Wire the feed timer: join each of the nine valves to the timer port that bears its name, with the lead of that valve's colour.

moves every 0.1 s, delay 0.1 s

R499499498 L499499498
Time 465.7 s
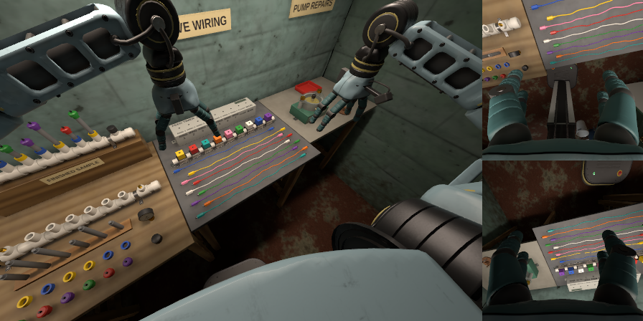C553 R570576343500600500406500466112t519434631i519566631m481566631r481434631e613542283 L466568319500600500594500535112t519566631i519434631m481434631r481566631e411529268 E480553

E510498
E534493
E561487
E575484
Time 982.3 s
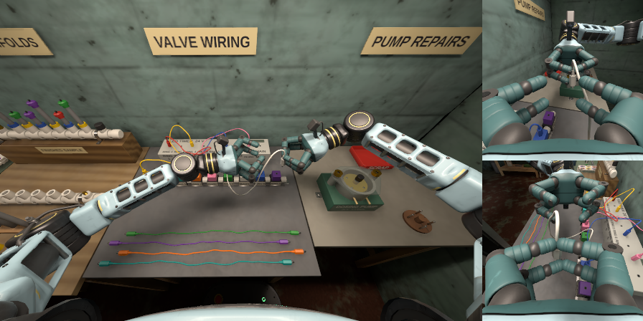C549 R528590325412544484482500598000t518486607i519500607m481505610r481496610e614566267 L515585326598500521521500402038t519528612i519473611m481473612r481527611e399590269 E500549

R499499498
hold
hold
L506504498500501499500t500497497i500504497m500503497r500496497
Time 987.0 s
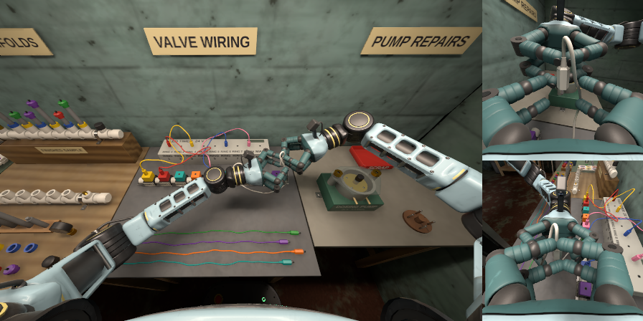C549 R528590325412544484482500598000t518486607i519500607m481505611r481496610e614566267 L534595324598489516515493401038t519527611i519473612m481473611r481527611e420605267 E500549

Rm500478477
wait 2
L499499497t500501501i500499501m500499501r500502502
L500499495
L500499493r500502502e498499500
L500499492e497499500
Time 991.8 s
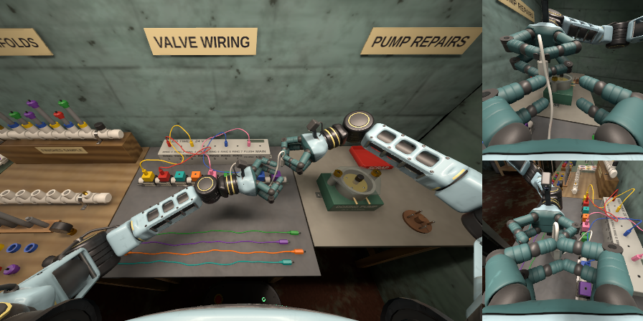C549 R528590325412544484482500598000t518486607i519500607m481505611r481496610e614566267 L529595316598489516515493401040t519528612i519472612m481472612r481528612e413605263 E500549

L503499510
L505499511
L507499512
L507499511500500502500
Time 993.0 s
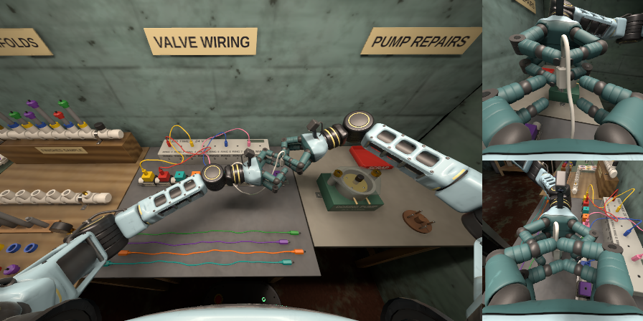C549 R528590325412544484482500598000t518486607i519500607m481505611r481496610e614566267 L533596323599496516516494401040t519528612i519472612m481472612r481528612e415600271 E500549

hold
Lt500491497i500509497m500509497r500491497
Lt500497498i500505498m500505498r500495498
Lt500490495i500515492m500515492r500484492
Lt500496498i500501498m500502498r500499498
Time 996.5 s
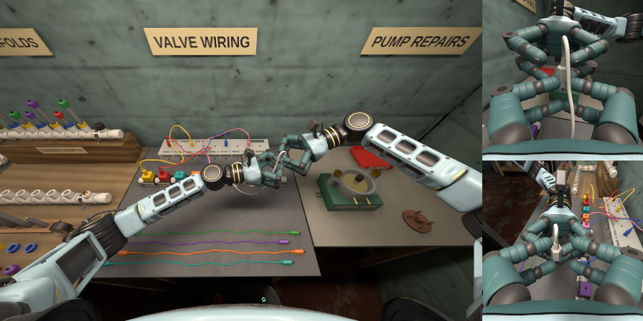C549 R528590325412544484482500598023t518480610i519519610m481519609r481481609e614566267 L533596323599497516516494401005t519511609i519490609m481493608r481506608e415599271 E500549

Rt500501499i500500499r500499500 Lt500497498
Rr500501500 Li500505497m500504498r500496498
Rt500501500r500502500 Lt500496498i500506497m500505497r500496497
Li500506496r500495497
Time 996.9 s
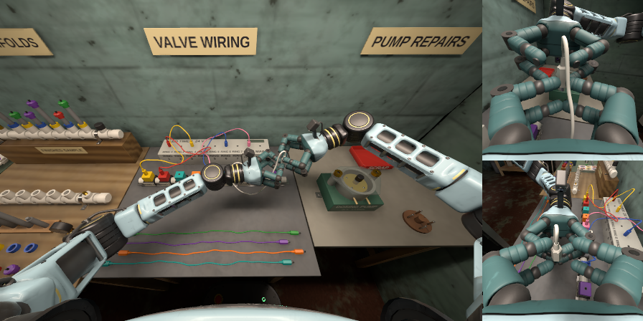C549 R528590325412544484482500598023t518481609i519519609m481519609r481480609e614566267 L533596323599497516516494401005t519511609i519490609m481494608r481506608e415599271 E500549

Lt500495497i500507495m500506496r500494496
Li500508495
hold
Lt500494496i500509494m500507495r500493495
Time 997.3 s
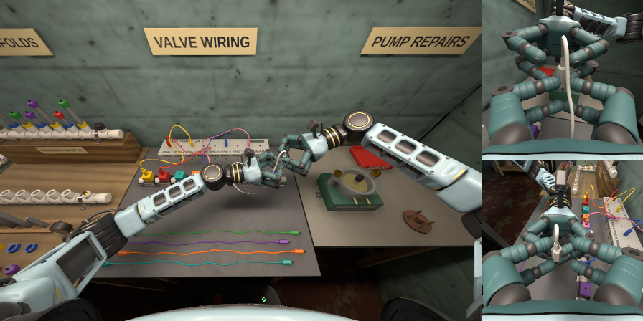C549 R528590325412544484482500598022t518481609i519519609m481519609r481481609e614566267 L533596323599497516516494401004t519511609i519490609m481494608r481506608e415599271 E500549

hold
Lt500493495i500510492m500508494r500492494
hold
R499499499500501500500 Li500511492m500509493r500491493
R499499499499502497500 Lt500492494i500512491m500510492r500490492
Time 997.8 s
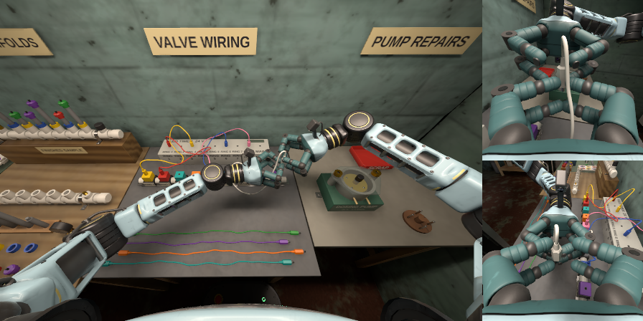C549 R528590325412544484482500598022t518481609i519519609m481519609r481481609e614566267 L533596323599497516516494401004t519511609i519490609m481495607r481505607e415599271 E500549

R500499498499504493500
R501499497499507488500 Li500513490m500511492r500489492
R502499496498509483500e505483498
R503498495498510480500 Lt500491493i500514489m500512491r500489491
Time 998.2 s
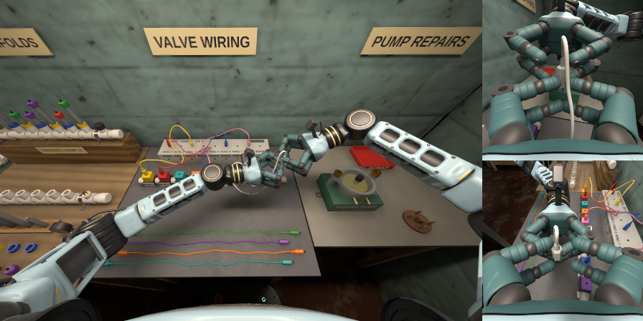C549 R528590324416553488488503599022t518481609i519519609m481519609r481481609e615563266 L533596323599497516516494401004t519511609i519490609m481495608r481505608e415599271 E500549

R503498496498511478500 Lt500490493m500512490r500488490
R503498496498512478500 Lt500490492i500515488m500512489r500488489
R503498496498512478500
R503499496498512478500 Lt500490492i500516487m500513488r500487488
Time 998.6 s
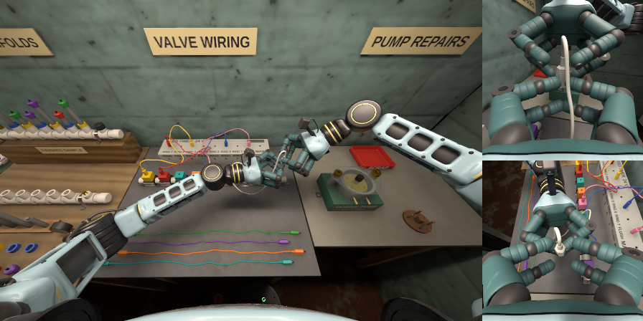C549 R530590324430572496502507600022t518481609i519519609m481519609r481481609e616558266 L533596323599497516516494401003t519510609i519491609m481495608r481505607e415599271 E500549

R503498496497512477500
R503499495497512477500 Lt500489491i500516485m500514487r500486487
R503499496498512477500
R503501496498512478500 Lt500488490i500517484m500515486r500485486
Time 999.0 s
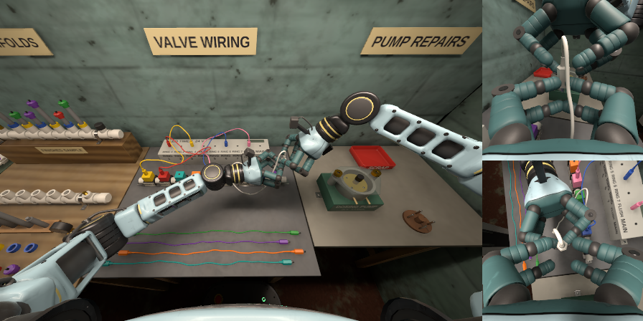C549 R532591323450587502517508598022t518481609i519519609m481519609r481481609e614554269 L533596323599497516516494401003t519510609i519491609m481495607r481505607e415599271 E500549

R502502496498512478500
R501503497498511480500 Li500518483m500516485r500484485
R501502498498509483500
R501501498499506487500 Lt500487489i500519482m500516484r500484484
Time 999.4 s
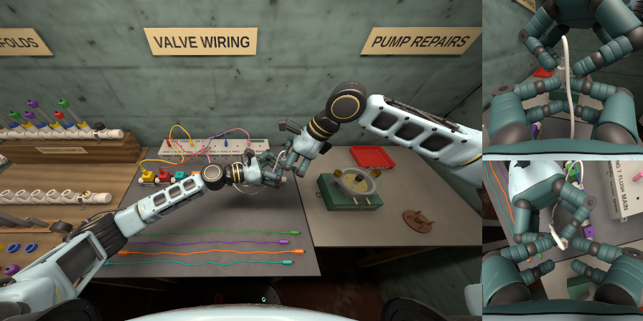C549 R533592322471596505531505595022t518481609i519519609m481519609r481481609e610551275 L533596323599497516516494401003t519510609i519491609m481495607r481505607e415599271 E500549

R500501498 Li500519481m500517483r500483483
L500499499
Lt500486488i500520480m500518482r500483482
hold
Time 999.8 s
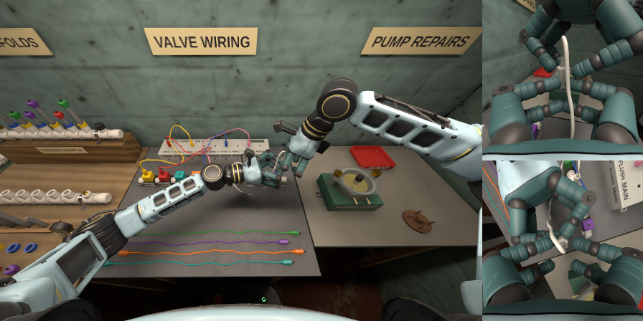C549 R533592322478597505534503594022t518482609i519519609m481519609r481481609e608550277 L533596323599497516516494401003t519510609i519491609m481495607r481505607e415600271 E500549

Rt500499500 Lt500486487i500521479m500518481r500482481
Rt500505500i500495500m500495500r500505500
Lt500485486i500521477m500519479r500481479
Rm500495500r500505500
Rt500504501i500495501m500495500r500505500 Li500522476m500519478
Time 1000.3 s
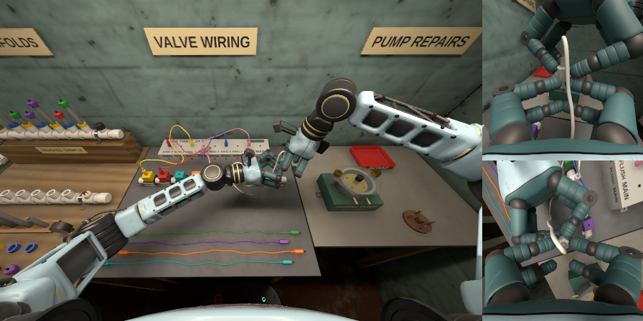C549 R533592322478597505533503594013t518486609i519515609m481515609r481485609e608550277 L533596324599497516516494401003t519510608i519491609m481495607r481504607e416600271 E500549

Rt500504501i500495501m500495500r500505500 Lt500484485i500522475m500520478r500480478
Rt500505500i500501500m500495500r500505500
Rt500499500m500495500r500505500 Li500523474m500520476r500480476
Ri500501499m500495500r500505500
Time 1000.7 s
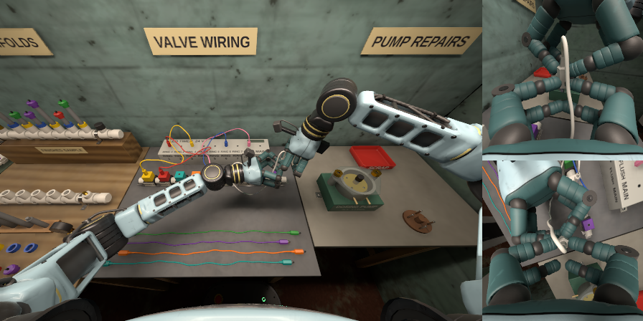C549 R533592322478597505533503594010t518489609i519515610m481510609r481491609e608550277 L533596324599497516516494401003t519510608i519491609m481495607r481504607e416600271 E500549

Rm500495500r500505500 Lt500483484i500523473r500479476
Rt500503498i500494497m500496497r500504497
Rt500511492i500484487m500487487r500513487
Rt500516486i500477477m500480476r500520476
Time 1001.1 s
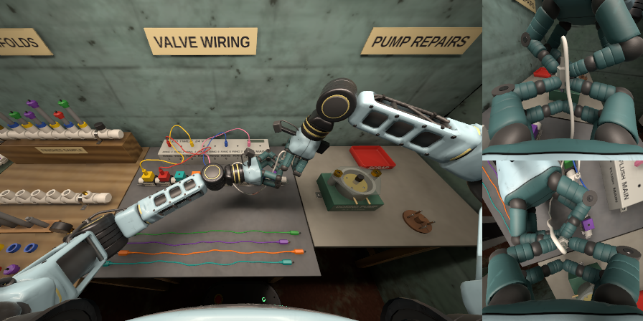C549 R533592322478597505533503594008t518489608i519513608m481506608r481495608e608550277 L533595324599496516516494401003t519510608i519491609m481495607r481504607e416600271 E500549

Rt500517485i500477475m500479475r500521474
Ri500477476m500480477r500521476
Rm500480478r500520477
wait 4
R500498499
hold
hold
Lt500490493i500514488m500513489r500488489
Lt500500499i500499500m500499500r500499500
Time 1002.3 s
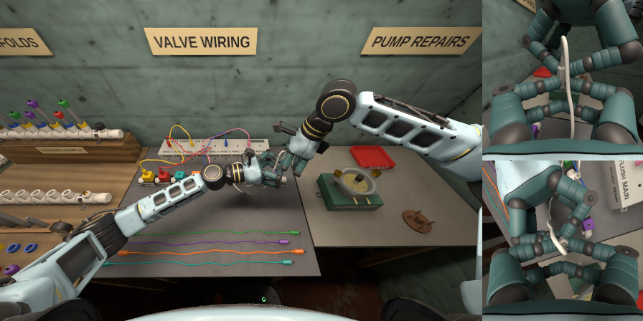C549 R533592322478597505533503594006t518490607i519512607m481505606r481496606e608550277 L533595324599497516516494401003t519510608i519491609m481495607r481504607e415599272 E500549

Lt500502500i500498500m500498500r500502500
Lt500504500i500496500m500496500r500504500
Lt500511500i500490500m500488500r500513500
Lt500518503i500481502m500482503r500519503
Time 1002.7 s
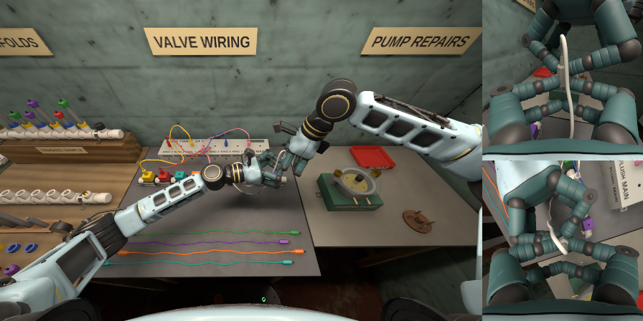C549 R533592322478597505533503594006t518491606i519512607m481505606r481496606e608550277 L533596323599497516516494401009t519513609i519488609m481492608r481508608e415599271 E500549

Lt500513502i500485502m500483503r500517503
Lt500506502i500491502
hold
hold
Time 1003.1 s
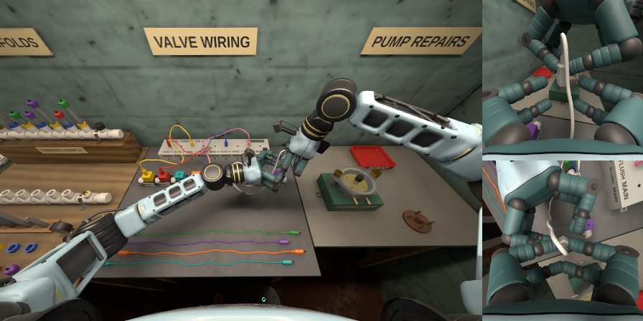C549 R533592322478597505533503594006t518491606i519512607m481505606r481496606e608550277 L533596323599497516516494401037t519527611i519473611m481475611r481525611e415599271 E500549

hold
Lr500501500
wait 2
R500499499 L498499499
L496500498
L491499498
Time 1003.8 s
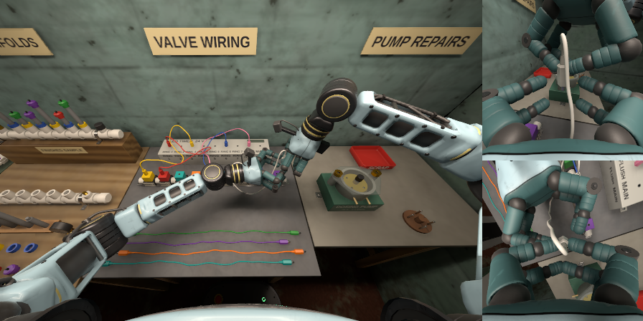C549 R533592322478597505533503594006t518491606i519512607m481505606r481496606e608550276 L533596323599497516516494401038t519527611i519473611m481474611r481527611e415599271 E500549

R499499499 L485498499
R499499500e500496500 L476493501
R498499501500501500500 L466486504
R497498507500504500500 L458481506500500501500
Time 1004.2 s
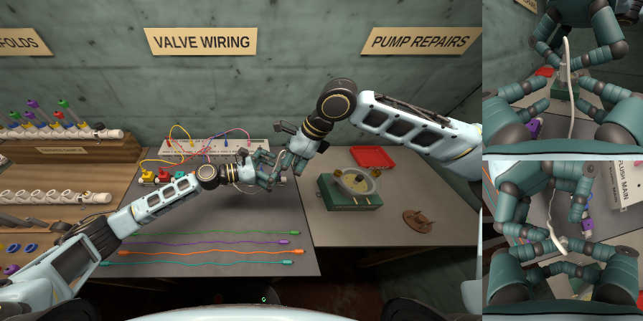C549 R533592322478597505534503594006t518491606i519512607m481505606r481496606e608549277 L526594324599497516516494401038t519527611i519473611m481474611r481527611e410598269 E500549

R496497515501508500500 L452477507500500502500e465479495
R493496526501512500500 L451479506499499506500
R491495537502517500500 L454485504498499511500
R489494545502521500500 L458494500498499515500
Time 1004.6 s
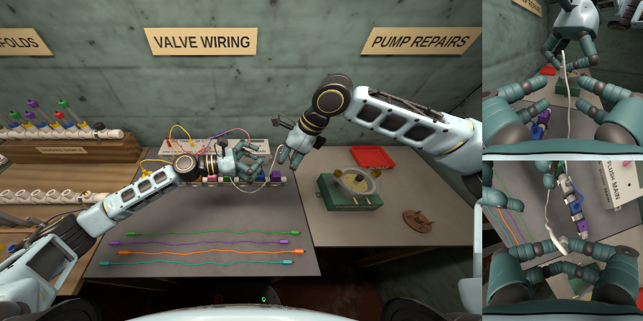C549 R532591330478597508544503590006t518491606i519512607m481505606r481496606e605548280 L511588326599503517517494402038t519527611i519473611m481473611r481527611e398590268 E500549

R489494549503523500500 L461501497497499519500
R489498550503524501500 L463506495497499522500
R490504550504524500500e469497521 L464508495496499524500
R491515549503523500500e469501519 L464509495496499524500
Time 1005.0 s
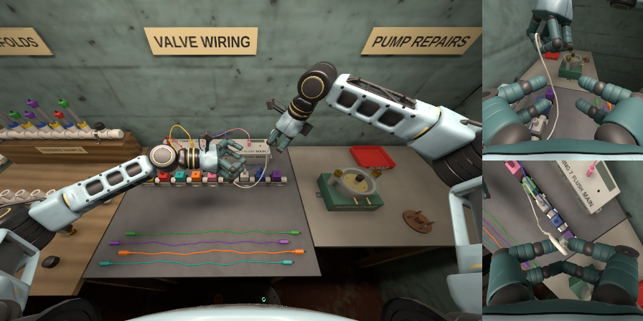C549 R528590346481597515566501576006t518491606i519512607m481505606r481496606e596547287 L499589325595525518520495402038t519527611i519473611m481473611r481527611e388576266 E500549

R492526547503522500500e469507518 L464509495496498524500
R493536545504520500500e469513517 L464509495496498524500
R494544543504519500500e468517515 L465509495496498525500
R495547539504518500500e467518514 L465510495496498525500
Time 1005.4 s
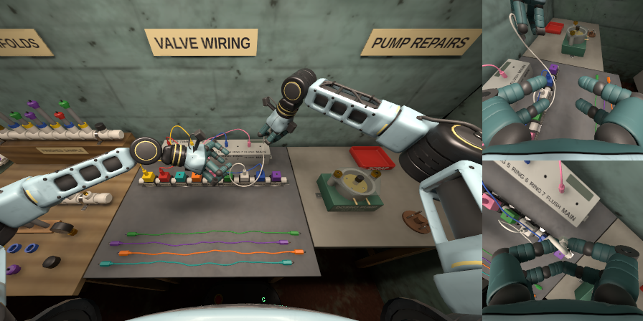C549 R526601361485597521581500559006t518491606i519512607m481505606r481496606e586551293 L487594324585550518523496403038t519527611i519473611m481473611r481527611e383565264 E500549

R495547534503515500500 L465510495496498525500
R496543527503512500500 L466509495497498524500
R497539519 L468508495497498523500
R498533512502504500500 L473507496497499520500
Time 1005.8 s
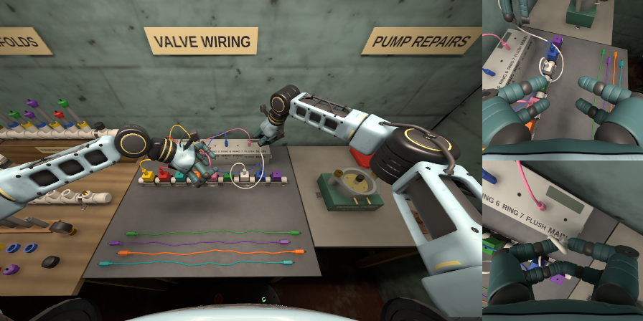C549 R525614371489596524589499546006t518491606i519512607m481505606r481496606e576556296 L476597322568571517526498403038t519527611i519473611m481473611r481527611e381560262 E500549

R498525506 L479505497497499516500
R499517503 L486504498498499511500
hold
hold
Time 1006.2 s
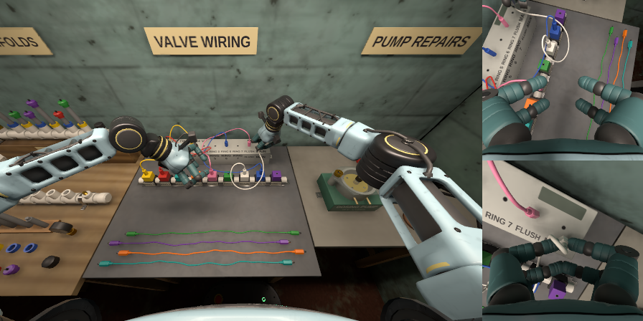C549 R524621373489596525589498545006t518491606i519512607m481505606r481496606e573559296 L470599322557580516527500404038t519527611i519473611m481473611r481527611e381558262 E500549

hold
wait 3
R502500499
L502499498
hold
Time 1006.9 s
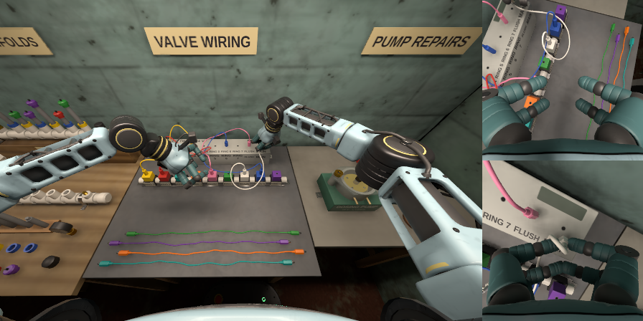C549 R524622373489596526589498545006t518491606i519512607m481505606r481496606e573560296 L469599322557581516527500404038t519527611i519473611m481473611r481527611e381558263 E500549

hold
L501500499
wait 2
R500500501
R499501503500499500500 L501499499
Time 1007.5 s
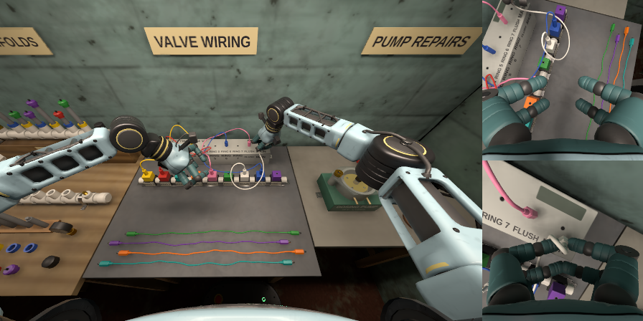C549 R524622374489596526589498545006t518491606i519512607m481505606r481496606e573560296 L470599322557581516527500404038t519527611i519473611m481473611r481527611e381558263 E500549

R497502506
R496504508501498500500
R496506507
R497507505
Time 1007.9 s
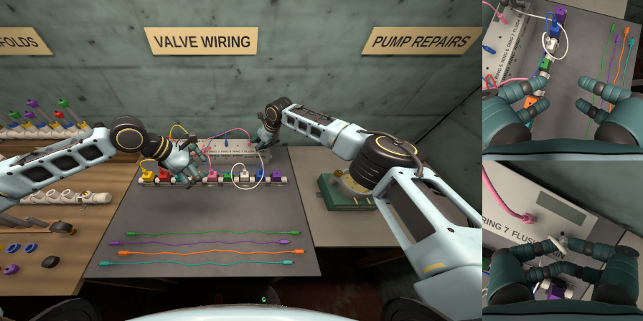C549 R523623376489596526589498547006t518491606i519512607m481505606r481496606e569560297 L470599322557581516527500404038t519527611i519473611m481473611r481527611e381558263 E500549

R499509502
R500509500
R501509499
R501508498
